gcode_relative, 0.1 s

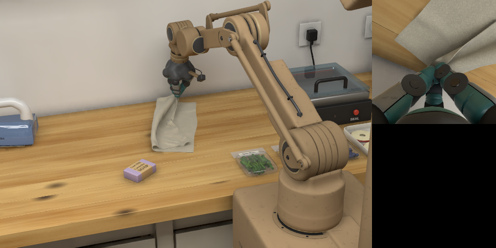R 162 -759 67, 3 -18 -98, 100 4 3, 0, tips 0 -4 116, 9 5 120, -12 7 121. Camera 590 1119 885, -21 -87 -44, -97 25 -4

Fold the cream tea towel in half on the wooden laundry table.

G91 G1 X-4.0 Y-0.5 Z-5.0 A1.4 B0.7 C-3.0 S9.6
